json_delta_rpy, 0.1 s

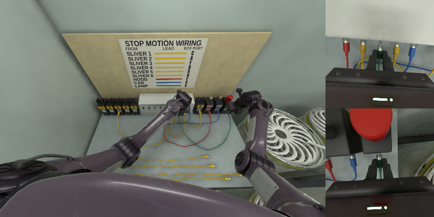R 647 -359 67, 25 5 -97, 19 -98 0, 13. L 575 -18 67, 26 5 -96, 19 -98 0, 13. Base. Head 10 52. Camera 130 11 680, 60 11 -79, 17 -98 0

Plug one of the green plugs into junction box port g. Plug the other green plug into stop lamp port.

{"right": {"position": {"x": 2.3, "y": 0.0, "z": 0.1}, "grip": 0.00}, "left": {"grip": 0.00}}
